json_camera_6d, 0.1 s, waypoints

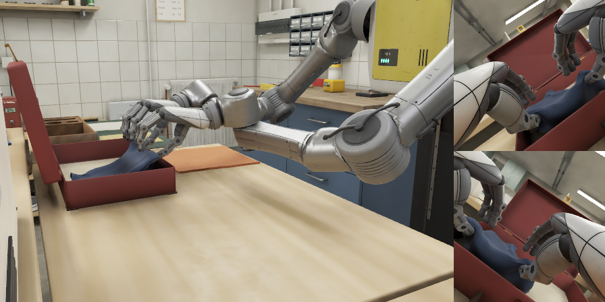R -225 -28 1050, -45 86 -22, -62 -48 -62, 26, tips 15 29 134, 25 72 135, 7 72 135, -12 72 131. L -175 -4 952, -60 79 8, 77 55 33, 27, tips 15 -29 134, 25 -72 136, 6 -72 135, -11 -72 131. Base. Camera 311, -1 -97 -23
{"right": {"position": [-0.225, -0.028, 1.050], "rotation": [0.645, 0.145, -0.750, -0.617, -0.481, -0.623], "gripper": 0.026, "thumb": [0.015, 0.029, 0.134], "index": [0.025, 0.072, 0.135], "middle": [0.007, 0.072, 0.135], "ring": [-0.012, 0.072, 0.131]}, "left": {"position": [-0.175, -0.004, 0.952], "rotation": [-0.217, -0.258, 0.942, 0.768, 0.550, 0.328], "gripper": 0.027, "thumb": [0.015, -0.029, 0.134], "index": [0.025, -0.072, 0.136], "middle": [0.006, -0.072, 0.135], "ring": [-0.011, -0.072, 0.131]}, "base": [0.000, 0.000, 0.000]}

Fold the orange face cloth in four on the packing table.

{"right": {"position": [-0.210, -0.034, 1.057], "rotation": [0.646, 0.144, -0.750, -0.617, -0.481, -0.623], "gripper": 0.026, "thumb": [0.015, 0.030, 0.134], "index": [0.025, 0.072, 0.135], "middle": [0.006, 0.072, 0.135], "ring": [-0.012, 0.072, 0.131]}, "left": {"position": [-0.160, -0.011, 0.958], "rotation": [-0.217, -0.257, 0.942, 0.769, 0.549, 0.327], "gripper": 0.026, "thumb": [0.014, -0.029, 0.134], "index": [0.024, -0.073, 0.135], "middle": [0.006, -0.072, 0.135], "ring": [-0.011, -0.072, 0.132]}, "base": [0.001, 0.000, 0.000]}
